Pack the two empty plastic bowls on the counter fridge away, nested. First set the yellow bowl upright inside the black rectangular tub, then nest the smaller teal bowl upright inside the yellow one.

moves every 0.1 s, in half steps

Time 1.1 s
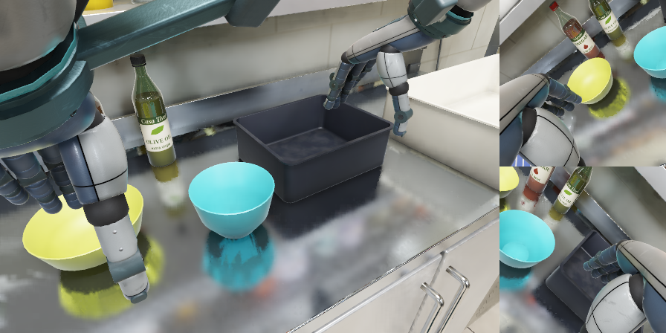C534 R543546353500600500440500580093t515490622i521603619m504605623r487605619l472601598e645506322 L477537293500600501560501420093t515510622i521397619m504395623r487394619l472398598e474511189

Rt500501500i500499500m500499500r500499500l500499500
R482504495502498501500t500504501i500498501r500498500l500499501 L488500492500498500500
R455512488505496503500t500509501i500496501m500498500r500497500l500497502 L470502481500492500500e490526486
R425522480510492506500t500503500i500499500m500499500r500496500 L448506467500486500500e488536478
R405526475512490508500t500512502i500495502m500496501r500496500l500497502 L432508454500482500500e488546471
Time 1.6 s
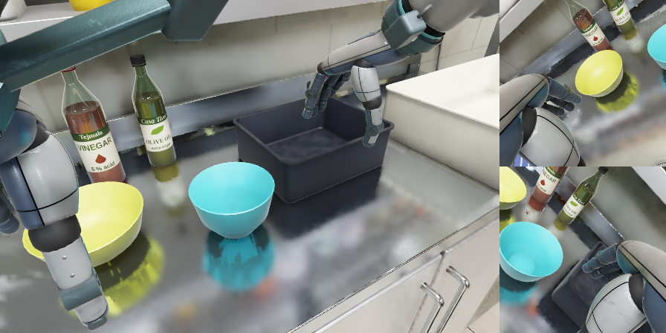C534 R531549350497600505436494577090t515496623i521600620m504603623r488601620l472599600e638505323 L469538287500600501565501424093t515510622i521397619m504395623r487394619l472398598e472516186

R397528472511488509500t500501499i500499500m500495500r500495500l500497501 L425506450500480500500e489548469
R396530474512488510500t500501499i500498501r500496500l500497502 L425506450500480500500
R397530475514490511500i500497501m500497500r500496500 L432506454500482500500
R397528475514490511500t500502499i500496501m500496500r500496500l501500500 L440506459499484502500e496536483
R399528473512488510500t500504500i500496501m500496500r500496500l500498501 L452504467499486502500
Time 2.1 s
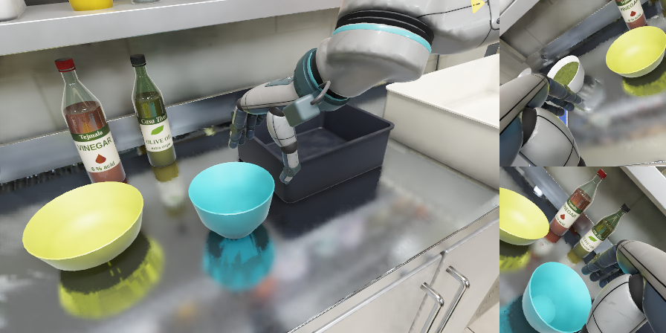C534 R503557342488598516430480568081t515500622i521595621m504597623r488595620l472596602e616503325 L451539275500600501577501436093t515510622i521397619m504395623r487394619l472398598e470527179

R396530474512488510500t500505500i500496501m500495500r500496500l500497502 L463504476498490499500
R396530474512488510500t500504500m500496500r500496500 L480500487
R396530474514488511500t500505500i500496501m500495500r500496500l500496502 L493500496499498502500
R396528474514488511500t500503500i500496501m500496500r500496500l501496502
R396528474514488511500t500504500i500494501m500494500r500496500l501496501e414538483
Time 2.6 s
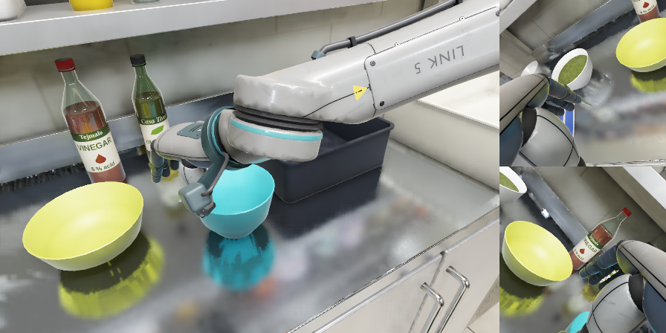C534 R475565335477594525425467557069t515506622i521590623m504590623r488589620l472590604e592508321 L447539272499600500579501439093t515510622i521397619m504395623r487394619l472398598e470530177

R396532476512490510500t500508500r500496500l500496501e418546480
R399538480512490510500t500503500i500495500m500495500r500496500l500497501
R408546488512490510500t500496500m500495500r500496500l500494502
R423554498509492508500m500495500r500496500
R445550505506496506500i500496500m500495500r500496500l500498501
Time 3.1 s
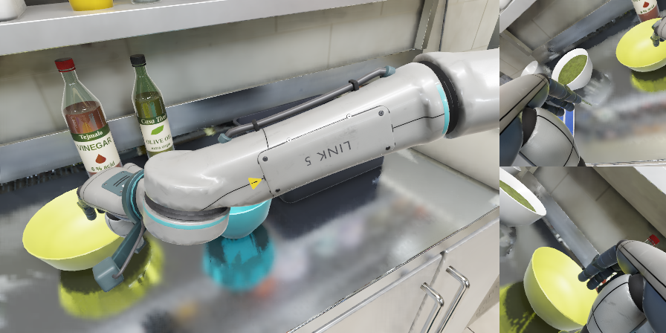C534 R450577331469590530423457547062t515506622i521584623m504582623r488583620l472583606e571522314 L447539272499600500579501439093t515510622i521397619m504395623r487394619l472398598e470529177

R467542510t500507500m500499500l500499500
R486526510t501520498i500491500m500497499
R496510507t500505500i500498500m500499500
Rt500502500m500499500
Rt500503500i500498500m500498500
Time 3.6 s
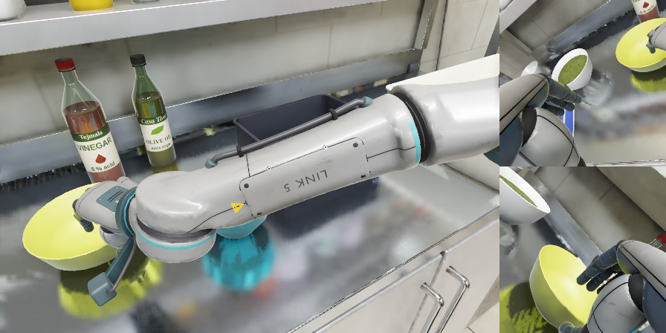C534 R447582332467589531423456547050t515515622i521579623m504580623r488581620l472582606e567528312 L447539272499600500579501439093t515510622i521397619m504395623r487394619l472398598e470530177

Rt500498500i500499500m500499500r500499500l500503500
R501510503t500501500m500499500r500498500l500498501
R498528506t500504500i500496500m500497500r500494500l500493501
R495542511t500508500i500495500m500495500
R489548514t500504500i500494500m500494500r500494500l500496501
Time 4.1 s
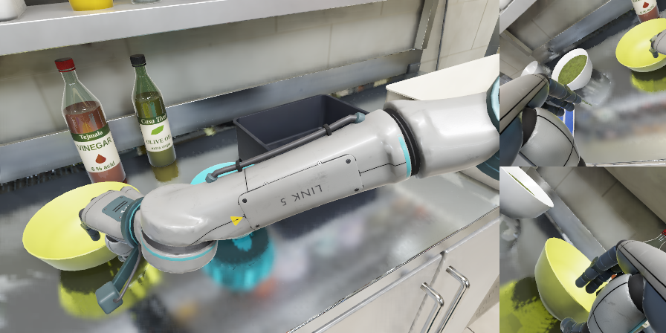C534 R447588334468589531423456547038t515521622i521573623m504575623r488576620l472576607e566531312 L447539272499600500579501439093t515510622i521397619m504395623r487394619l472398598e470530177

R489542514t500510500i500489500m500488500r500488500l500489501
R489530510t500510500i500495500m500488500r500488500
R493518507t500510500m500495500r500494500l500493500
Rt500503500i500501500m500496500r500497500
Rt500500499i500495499m500499499r500495500l500494500
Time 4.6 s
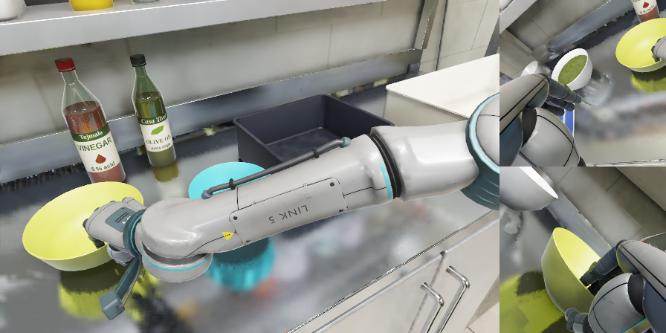C534 R445594336467589531423456547021t515531622i521569624m504564623r488565620l472567608e563537310 L447539272499600500579501439093t515510622i521397619m504395623r487394619l472398598e470530177

Rt500504498i500491499m500497499r500493500l500493500
Rt501512495i500487497m500496498
Rt502522491i499484496m500494498l501496500
Rt503525488i499484495m500493497
Rt502518491l501498500
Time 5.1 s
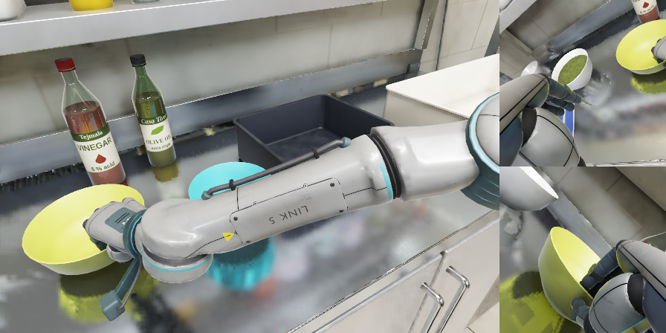C534 R445594336467589531423456547000t516543617i520557622m504557620r488558620l473560608e563537310 L447539272499600500579501439093t515510622i521397619m504395623r487394619l472398598e470530177

Rt502514493i500488496m500496499r500499500l500497500
Ri500487496m500498500
Rt502516493i500485495m500497500r500497500l500496499
Rt502517492i499484494m500496500r500497500
Rt502521490i498482493m500495499r500495500l500498500
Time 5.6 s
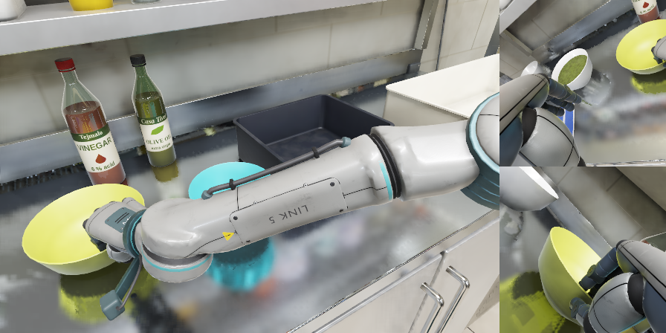C534 R445594336468589531423456547000t517543618i521557622m504553620r488555620l473558607e563537310 L447539272499600500579501439093t515510622i521397619m504395623r487394619l472398598e470530177

Rt502522489i498481493m500495499r500496500l500501500
hold
R500482500m501495498r501494497l500498500
R500454500
R500430500t501523487
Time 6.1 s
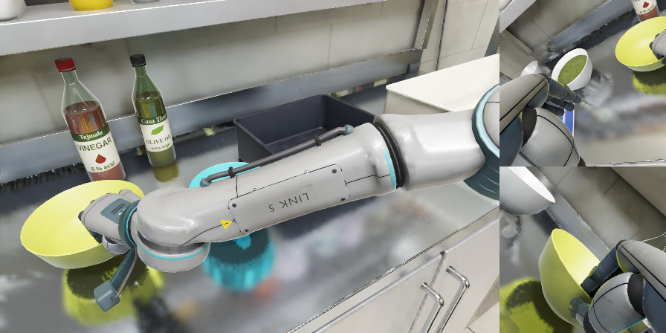C534 R445588336468589531423456547000t517543619i518556621m505552621r488552619l472557608e564535310 L447540272500600500579501439093t515510622i521397619m504395623r487394619l472398598e470530177

R500414500r500497499e514466504
R501420498r500498499l500498500e512470503
R502440501e507474500
R500468500e504484498
hold
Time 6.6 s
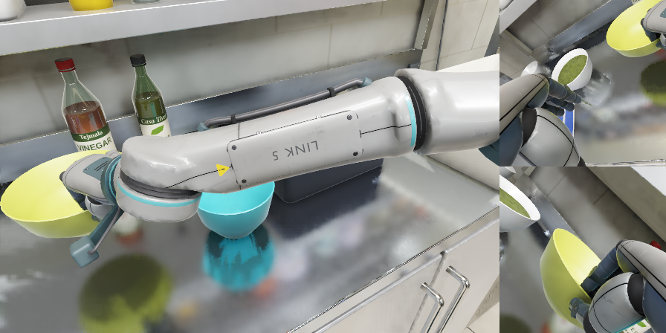C534 R445573336468589531423456547000t517543619i518556621m505552621r488552619l472556607e566527311 L447539272499600500579501439093t515510622i521397619m504395623r487394619l472398598e470530177

hold
R500498500
hold
Re499490494
R499498497503498502500t500524487m500495498r500499500l500498500e496474483
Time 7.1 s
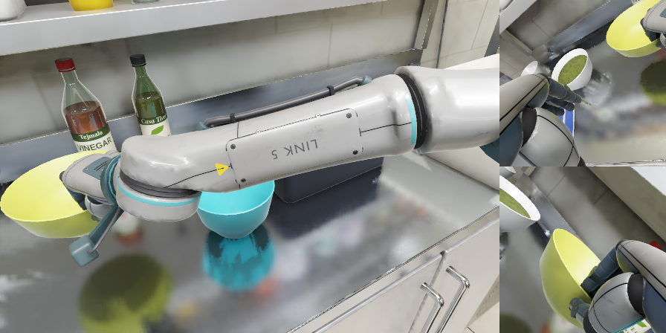C534 R445573336468589531423456547000t517543619i518556621m505552621r488552619l472556607e566527310 L447539272499600500579501439093t515510622i521397619m504395623r487394619l472398598e470530177

Re495466475
R499496497e492468471
Re489474472
R511494509e502470482
R534490524502496501500e527462510
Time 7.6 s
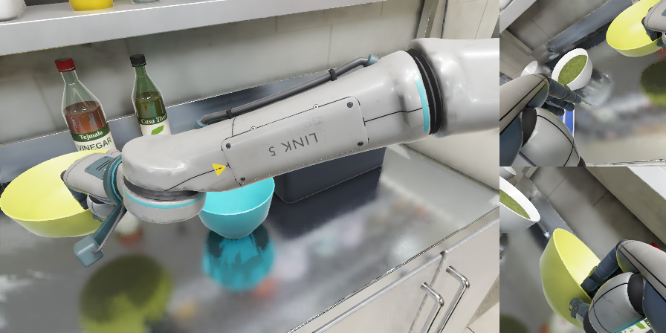C534 R446573337467589531423455546000t517543619i518556621m505552621r488552620l472555607e564519304 L447539272500600500579501439093t515510622i521397619m504395623r487394619l472398598e470530177

R559482545502492501500e554456535
R579478558499490502500t499524486m500495497r500498499
R590476563500490500500
R592476564502488501500
R590478563502488501500
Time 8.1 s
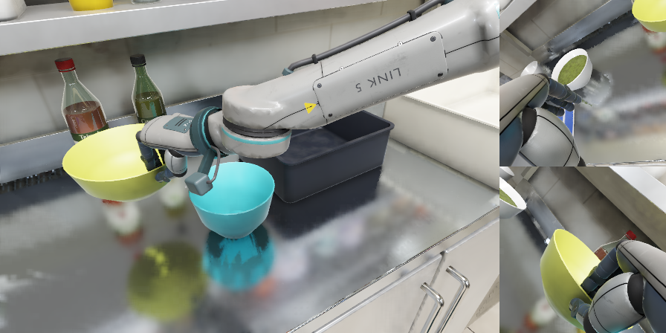C534 R468567353463589528419455538000t517543619i518556621m504552621r487552619l472555607e584507316 L447539272500600500579501439093t515510622i521397619m504395623r487394619l472398598e470530177

R589480564500488500500e588482537
R591480565501488498500e583482527
R592480564502488501500t498524487i502482493m500494497r500499500e573478511
R592484564502488501500e553466491
R590486563502488501500e532460476
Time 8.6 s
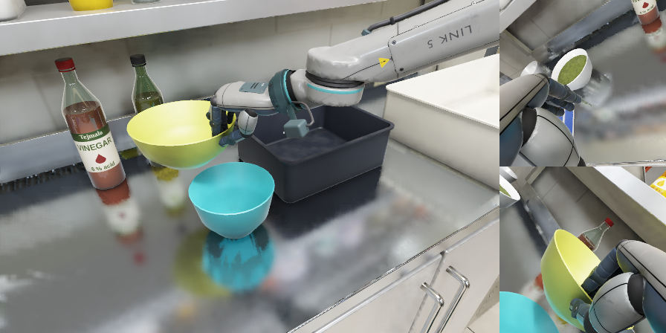C534 R492563370461589524415455529000t516543619i517556621m504551621r487552620l472555607e604501321 L447539272499600500579501439093t515510622i521397619m504395623r487394619l472398598e470530177

R591486565501488498500t498524486i503481493l500499500e524466477
R599484575503488502500e529478485
R602486575502488501500e535494501
R596496566500488500500e535508513 L502498501500500500500
R593496567502488501500e536514518
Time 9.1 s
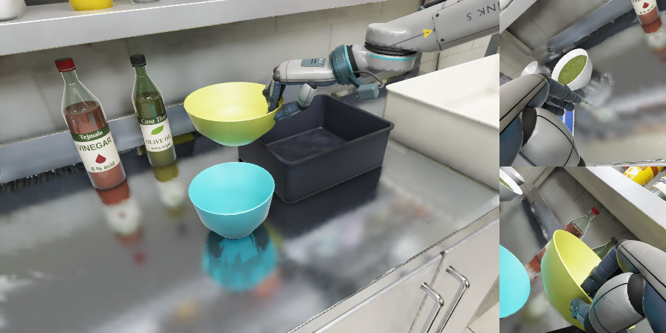C534 R517561388459589520413455519000t516542619i518555621m503551621r487552620l472555607e612497319 L447539272500600501579501439093t515510622i521397619m504395623r487394619l472398598e470530177

R591498565502488501500i502482493l499499500e534520524
R591500565502488501500
R592500564502488501500i501484494l498499500
R592508564500488500500t496526485i497491497l497498500
R584522561500488500500
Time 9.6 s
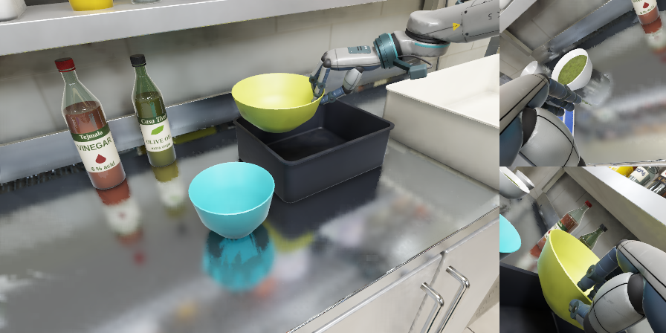C534 R542562406457589515411455508000t516541619i523556621m504551620r487553620l472556608e621505326 L447539272500600501579501439093t515510622i521397619m504395623r487394619l472398598e470530177

R571542553502488501500t497526485i497489496l498498500
R553564539i498486495l499499500
R533578523
R515584510i499483494m501494496l500499500 L501500498
R505576503e491536513
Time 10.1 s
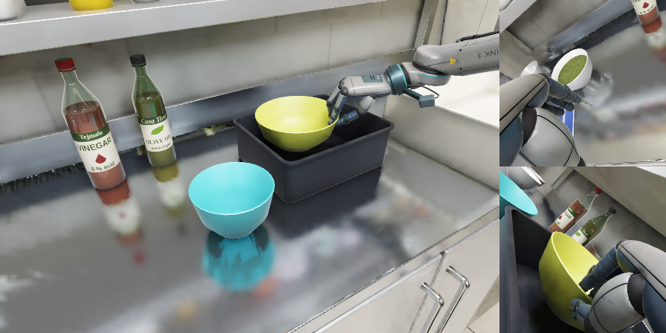C534 R552582414456589513411455504000t516542619i521556621m503551620r487552620l472556608e623520334 L447539272500600500579501439093t515510622i521397619m504395623r487394619l472398598e470530177

R500562500r500499500l500497499e489528510
R498546499e495524508
R500534500e502522508
R500524500r501500500l500501500
R500512500r500501500l500504501
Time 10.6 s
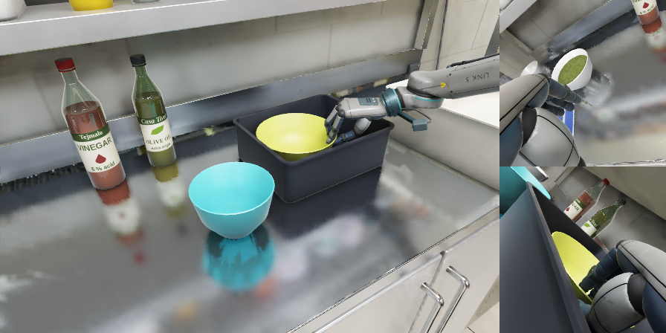C534 R552593414456589513411455504000t516542619i520556621m504551620r487552620l472556607e621527336 L447539272500600500579501439093t515510622i521397619m504395623r487394619l472398598e470530177

hold
Ri500485494r500498499l500501500
R501498498i500486495r501496499l500497500
R500498500500500500500t498515493i500492498m501496498r500498499l500498500
R497496501t500502500i499499500m500499500r500501500l499500500
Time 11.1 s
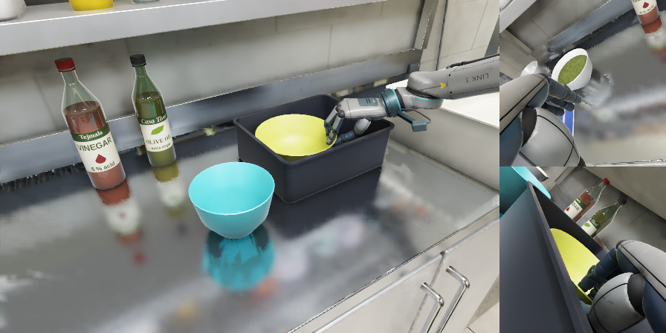C534 R552593414456589513411455504000t516541619i521556621m504552620r487554620l472559608e621527336 L447539272500600500579501439093t515510622i521397619m504395623r487394619l472398598e470530177

R496496500500500500500t500498500i499502500m500502500r500503500l500501500
Rt499497500i499504501m499504500l500504500
R504488498t499494500i499506501m500507500r500509500l500508500
R510464495t499493501i500506501m500508501l500506500
R509438487500502500500m501507502l501502500
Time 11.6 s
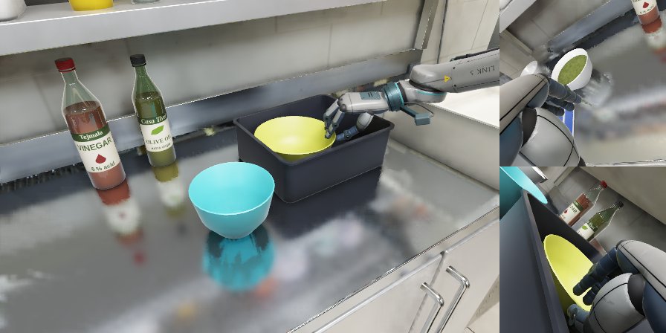C534 R552587413456589514411455505012t515534620i520563623m503560621r487563620l472566608e622524336 L447539272500600500579501439093t515510622i521397619m504395623r487394619l472398598e470530177

R496414476498504499500t500497502r500503499l500501500
R477410462498508499500t500497501i501502500m500504501r500503499l500502500
R460422444498516496500m500503501l499504500e506408449
R449446427498520496500t500496500i500503500m500505500r500504500l500504500e502410442
R442472416498524496500l500504500
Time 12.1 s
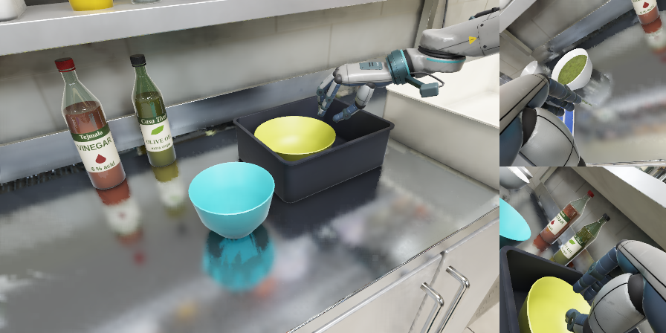C534 R544568399460590518411457517022t515529622i521566623m504566623r487567620l472570608e626503324 L447539272500600501579501439093t515510622i521397619m504395623r487394619l472398598e470530177

R440492409496526495500t500495500i500505500m500505500r501504500l500504500
R438500408496526495500
R437504410496526495500t500495500i500505499m500505500r500505500l500504500
R438506411494526494500i500503500
R441504410494526494500t500494500i500505500m500505500r500505500l500504499
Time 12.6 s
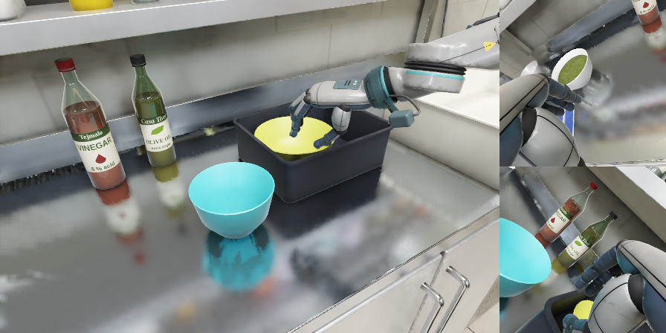C534 R527568373469592524417462540034t515524622i521572623m504573623r487573620l472575608e631496317 L447539272500600501579501439093t515510622i521397619m504395623r487394619l472398598e470530177

R441500410496528495500
R439498413497528498500t500494500i500505500m500505500r500505500l500505499
R433500407498526496500
R434504410498526496500t500495500i500504500m500504500r500505500l500505499
R438516422498526496500i500503500m500503500r500503500
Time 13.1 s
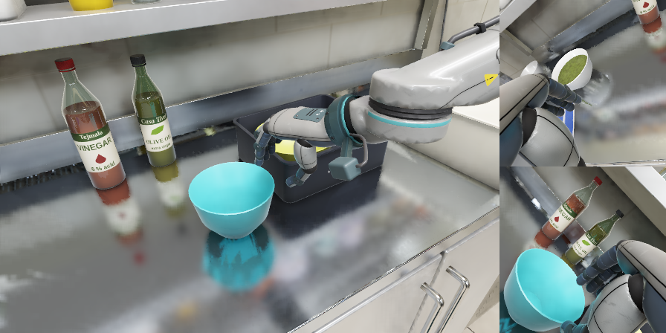C534 R511568349479594528428466560047t515516622i521578623m504579623r487579620l472581607e621495318 L447539272500600500579501439093t515510622i521397619m504395623r487394619l472398598e470530177

R450528444498522496500
R468534475
R486530496
R498516503
hold
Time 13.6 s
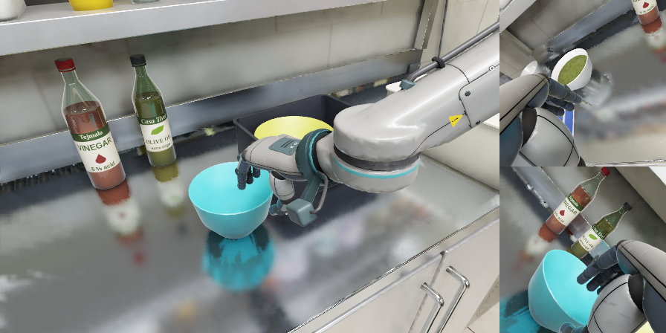C534 R505575345483594529432467566050t515515622i521580623m504580623r487580620l472582606e607495316 L447539272500600500579501439093t515510622i521397619m504395623r487394619l472398598e470530177

R500500500
hold
R498506503t501500500i500499500r500498500l500498500
R496522509t501507500i500496500m500498500e493516515
R494538513m500495500r500495500l500496501
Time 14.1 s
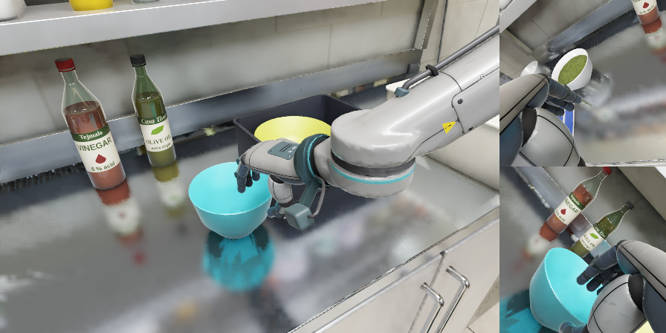C534 R505578346483594529432467566046t515518622i521578623m504579623r488579620l472580606e606496317 L447539272500600501579501439093t515510622i521397619m504395623r487394619l472398598e470530177

R492548516t500508500i500495500r500495500l500493501
R490548515t500507500i500487500m500488500r500488500l500486501
R492538512t499507500i500487500m500488500r500488500l500490501
R497524508t500509500i500492500m500489500r500494500l500493500
R500510504t500504500i500496499m500495500r500495500l500496500
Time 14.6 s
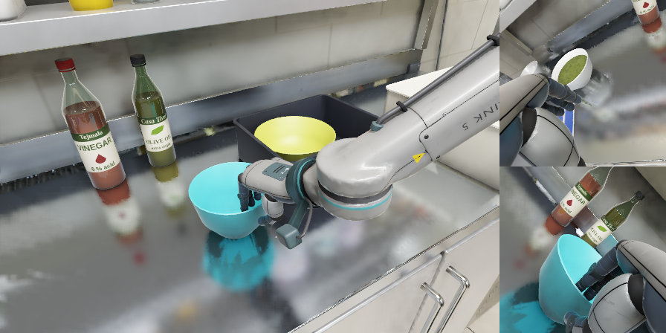C534 R503588349483594529432468566020t515529622i521564623m504564623r487566620l472567608e601502321 L447539272500600500579501439093t515510622i521397619m504395623r487394619l472398598e470530177

Rt500503500m500497500
Rt500499500m501500500
Rt500505498i500496499m500499499r500494500l500494500
Rt500504500i500499500m500495500r500494500l500495500
Rm500496500r500494500l500495500
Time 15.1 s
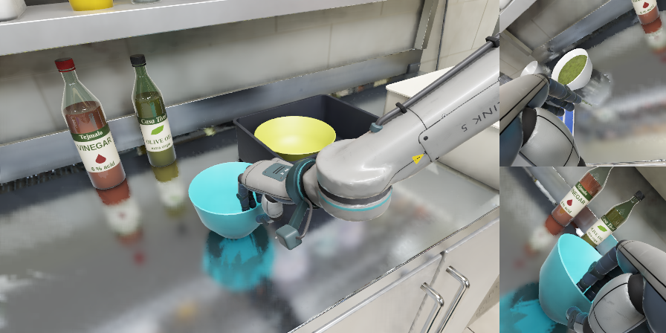C534 R503588349483594529432467566013t515533621i521561622m504561622r487559620l472561608e601502321 L447539272500600501579501439093t515510622i521397619m504395623r487394619l472398598e470530177

Rt500502501r500494500l500495500
Rt500503500i500499500m500496500r500494500l500495499
Rt500504500m500496500r500495500l500494499
Rt500504500m500496500l501500500
Rt500504500i500504500m500495500l500503501
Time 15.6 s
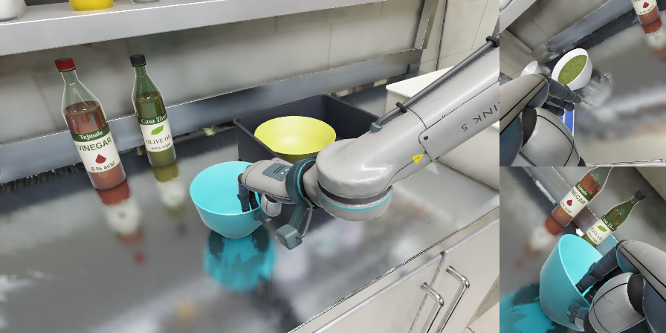C534 R503588349483594529432467566005t515537622i521561622m504555623r487552620l472556607e601502321 L447539272500600501579501439093t515510622i521397619m504395623r487394619l472398598e470530177

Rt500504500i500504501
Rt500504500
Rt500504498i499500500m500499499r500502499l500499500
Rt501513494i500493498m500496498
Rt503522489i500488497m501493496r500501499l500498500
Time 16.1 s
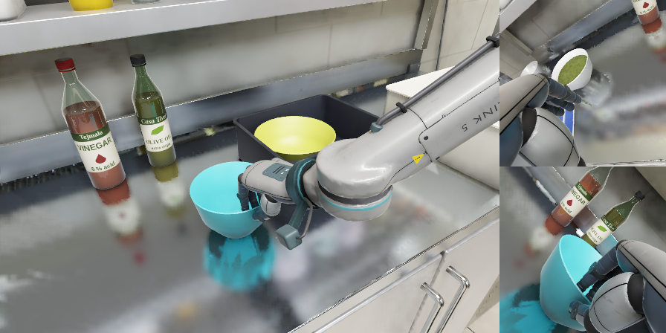C534 R503588349483594529432467566000t516542621i521561622m504554623r487554619l472558608e601502321 L447539272500600501579501439093t515510622i521397619m504395623r487394619l472398598e470530177

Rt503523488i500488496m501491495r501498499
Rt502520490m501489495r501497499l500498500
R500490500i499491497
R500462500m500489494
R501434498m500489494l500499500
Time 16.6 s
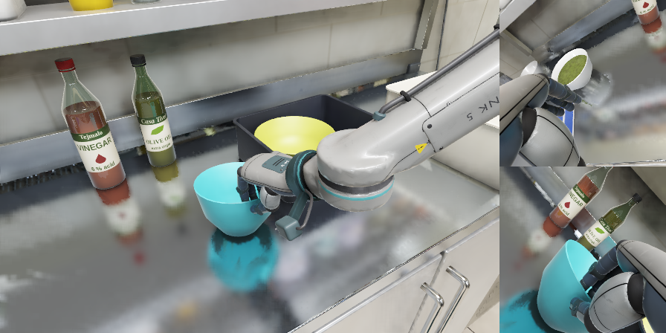C534 R503583349483594529432468566000t517544620i520560622m504553623r488552619l472556607e602500320 L447539272500600500579500439093t515510622i521397619m504395623r487394619l472398598e470530177

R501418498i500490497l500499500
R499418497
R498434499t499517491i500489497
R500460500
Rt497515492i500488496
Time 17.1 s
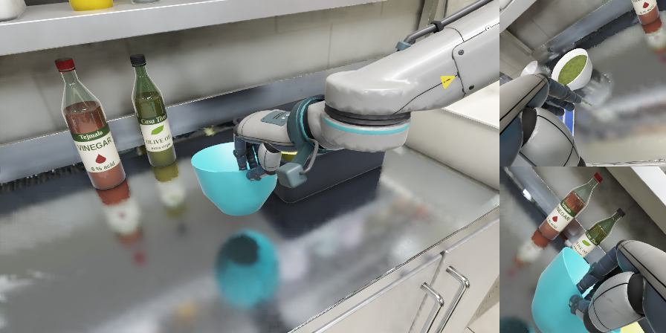C534 R503567349483594529432468566000t519546619i520561622m503553623r488552618l472555607e608493315 L447539272500600501579501439093t515510622i521397619m504395623r487394619l472398598e470530177

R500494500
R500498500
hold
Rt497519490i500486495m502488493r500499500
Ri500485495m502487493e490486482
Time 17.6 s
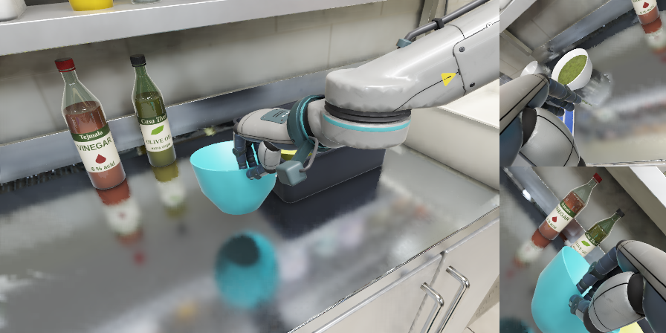C534 R503566349483594529432468566000t519546620i521560622m506553623r488551618l472555607e608493314 L447539272500600500579501439093t515510622i521397619m504395623r487394619l472398598e470530177

Rt496519489e482472462
R498498499r500498499e476470452
R504488505502498501500e492476461
R518466524505492503500e525484483
R536450544507484504500e559492507
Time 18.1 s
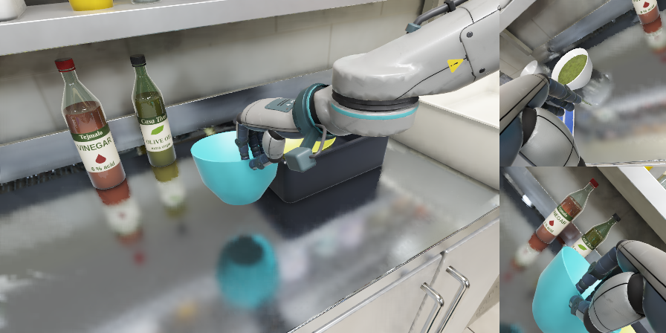C534 R505562352480593530430465562000t518545619i522560622m502552622r488550618l472555607e607487306 L447540272500600501579501439093t515510622i521397619m504395623r487394619l472398598e470530177

R552446564508476505500t495520490m504487493e580502520
R562454578511472505500
R566466585513470506500
R567476588515468507500
R568486591513470506500t494520489i499485495m504486492
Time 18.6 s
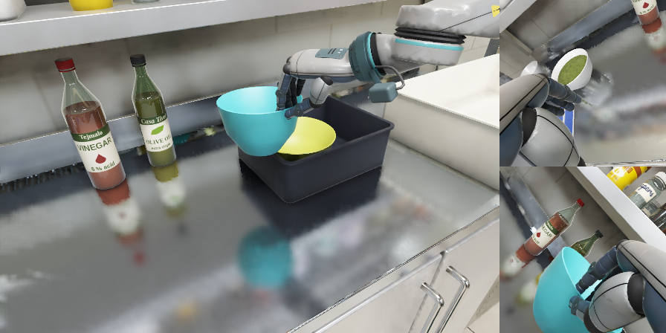C534 R521553374467589532418456537000t518545620i522560622m501552622r488550618l472555607e627489311 L447539272500600501579501439093t515510622i521397619m504395623r487394619l472398598e470530177

R569490592513472506500
R568492591512470508500
R569500589512468508500
R570504590515468507500t493519489m502486492
R566514585515468507500
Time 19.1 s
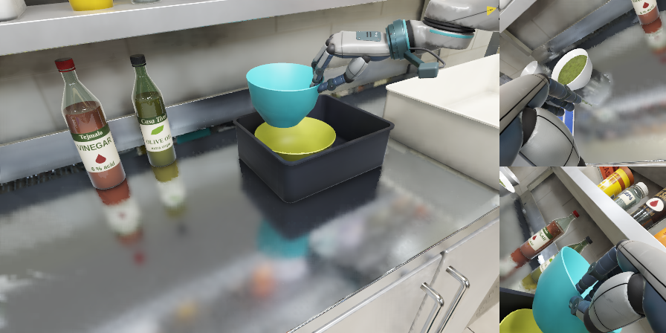C534 R539552399453583530415449507000t518545620i522559622m504552623r488551618l472555607e630497319 L447539272500600501579501439093t515510622i521397619m504395623r487394619l472398598e470530177

R555528573513470506500
R544548557510476506500t492519490m500488493
R531568541505488503500e494562539
R519580526e491550530
R507586512502500501500e495544523
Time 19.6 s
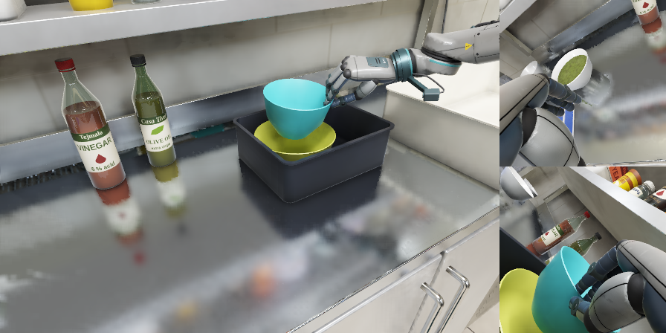C534 R548569411446580527416446492000t518544620i522559622m505552623r488551618l472555607e630514331 L447539272500600500579501439093t515510622i521397619m504395623r487394619l472398598e470530177

R502570504
R500536500
hold
Rt491519490m501487493
Rr500498499
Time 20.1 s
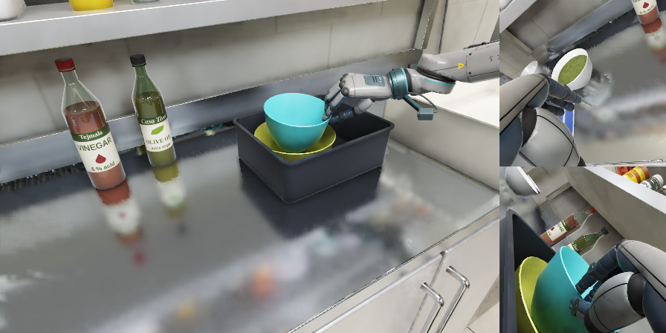C534 R548576411446580527416446492000t516544620i522559622m501552623r488551618l472555607e630519333 L447539272500600501579501439093t515510622i521397619m504395623r487394619l472398598e470530177

Rm502486492
R500502500m504484491
R499512502493502496500
R497524501485502490500
R496528500485502490500m502486492
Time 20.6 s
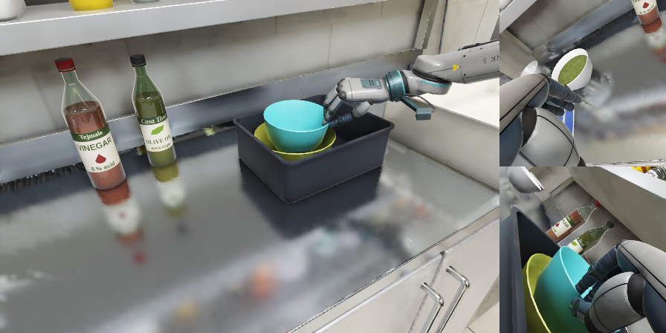C534 R548580411450584522413450496000t516544620i521559622m504552623r488551618l472555607e627519333 L447539272500600501579501439093t515510622i521397619m504395623r487394619l472398598e470530177

R496526502490502494500
R499520502495502497500
R500514500t493519490m503484491r501497499
hold
hold
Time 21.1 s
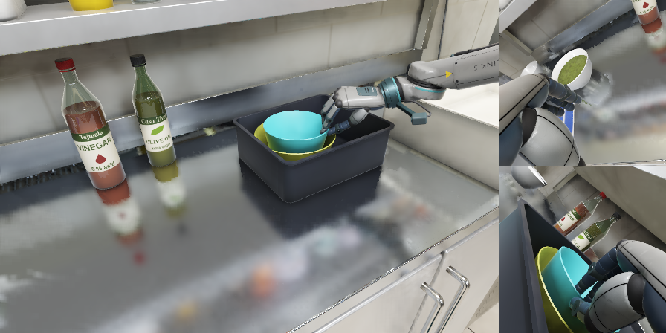C534 R548584411453586520412452499000t516544620i521559622m504552623r488551618l472555607e624521334 L447539272500600500579501439093t515510622i521397619m504395623r487394619l472398598e470530177

Rm502485491
hold
hold
R500502500
R500504500t497515493i499488496m502488494r500498499
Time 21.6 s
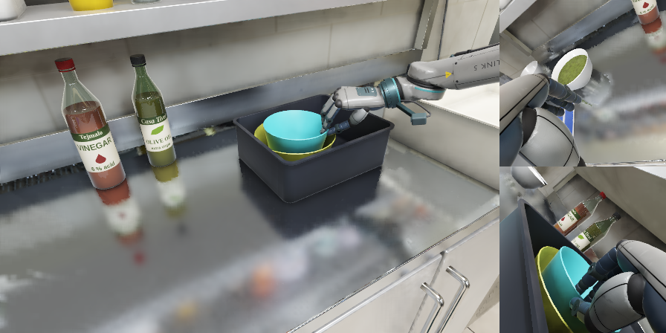C534 R548585411453586520412452499000t516544620i521559622m503552623r488550618l472555607e624521334 L447539272500600500579501439093t515510622i521397619m504395623r487394619l472398598e470530177

R498500499t497506498i499495499m501495498r500499500
R497496501t500499500i500501500m499501500r500501500l500501500
Rt499497500i500503500m498503500r500504500l500503500
R499496497t499495500i501507501m499506501r500507501l500505501
R506480494t498491500i500509500m500511500r500510501l499509501
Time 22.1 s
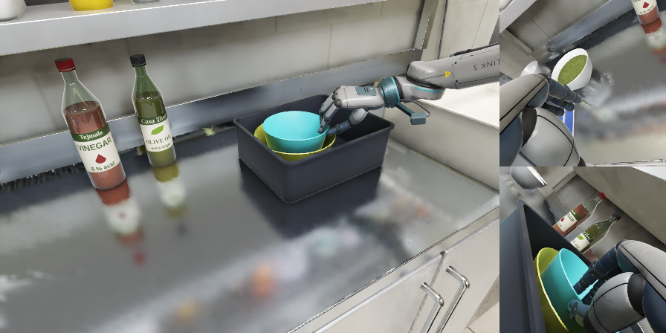C534 R547583411453586520412452499006t517540621i521564623m503557624r488555619l472558608e624521334 L447539272500600500579501439093t515510622i521397619m504395623r487394619l472398598e470530177

R515458491t498491500m500508499l500508500
R520436477t499485501i500513500m501510499r500514500l500513500
R521424464498500499500t499493501i500504500m501505499r499508500l502503500
R525426447t500484501i500514501m501513500r500513500l500512499e541434455
R529434433t500494500i500503500m500506500r499506500l500506499e547434445
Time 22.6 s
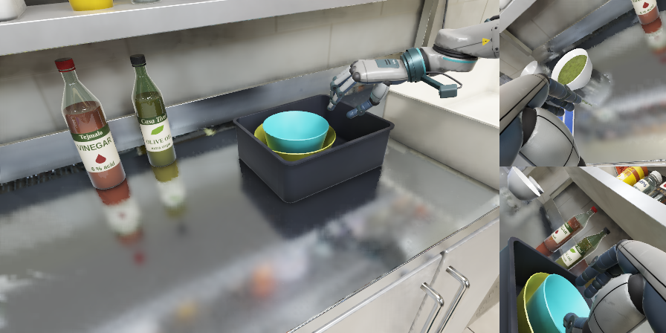C534 R553566402453586520412452500038t515523622i521579623m504572623r488572619l473572608e633508327 L447539272500600501579501439093t515510622i521397619m504395623r487394619l472398598e470530177

R530442431t500485500i500513500m500515500r500516500l499516497e551442442
R528450435t500491501i500505500m500506500r500507500l500508499e544454445
R522464450t500484500i500516498m500517500r500517500l500514497e532466457
R514476466t500478500i500518496m500523500r500523500l500515495e519480470
R505488484t500479499r500523500l500513495e507490485
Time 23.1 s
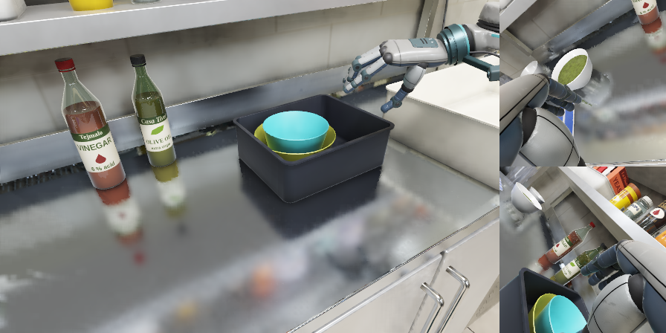C534 R559555388453586520412452500082t515500623i521598621m504596624r487597620l473592603e644497314 L447539272500600501579501439093t515510622i521397619m504395623r487394619l472398598e470530177

R500498496m500515499
Rl499507496
hold
hold
hold
